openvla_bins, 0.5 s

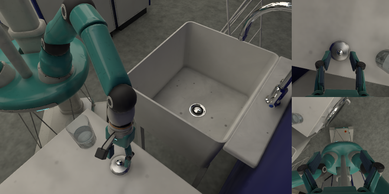R -529 -88 518, 4 61 79, -99 11 -3, 96. L -84 190 660, -11 80 59, -89 -35 31, 50. Camera 980, -4 -61 -79

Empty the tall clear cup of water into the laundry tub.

128 128 128 128 128 128 255 119 72 128 80 115 156 255
